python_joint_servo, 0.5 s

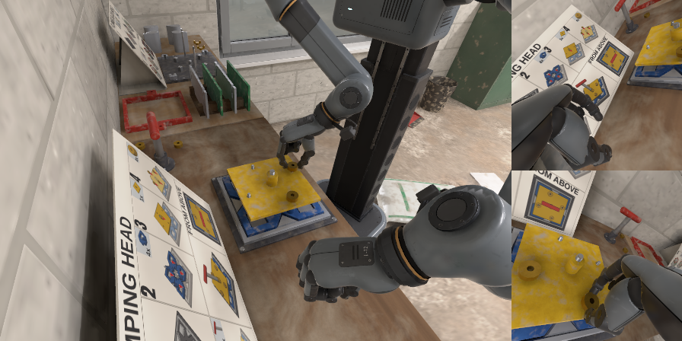R joints 90 11 -109 97 71 -89 163, 461 59 865, 0 0 -100, 59 -81 -1, 10, tips 17 28 123, 25 64 125, 6 45 63, -14 43 56. L joints 68 55 -100 40 -20 52 93, 687 326 915, 0 0 -100, -57 82 0, 24, tips 17 -19 124, 26 -74 125, 6 -44 75, -13 -41 66. Torso joints 712. Camera 907 402 1324, -51 -55 -66, -75 66 2
right.servo_j([1.574, 0.198, -1.899, 1.692, 1.238, -1.561, 2.848])
right.gripper.move(0.010)
right.move_thumb(0.017, 0.028, 0.123)
right.move_index(0.025, 0.064, 0.125)
right.move_middle(0.006, 0.045, 0.063)
right.move_ring(-0.014, 0.043, 0.056)
left.servo_j([1.183, 0.963, -1.752, 0.697, -0.356, 0.908, 1.624])
left.gripper.move(0.024)
left.move_thumb(0.017, -0.019, 0.124)
left.move_index(0.026, -0.074, 0.125)
left.move_middle(0.006, -0.044, 0.075)
left.move_ring(-0.013, -0.041, 0.066)
torso.move(0.712)

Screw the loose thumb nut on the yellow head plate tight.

right.servo_j([1.619, 0.274, -1.989, 1.832, 1.029, -1.420, 2.665])
right.gripper.move(0.011)
right.move_thumb(0.017, 0.027, 0.123)
right.move_index(0.025, 0.066, 0.125)
left.servo_j([1.186, 0.964, -1.752, 0.698, -0.357, 0.908, 1.626])
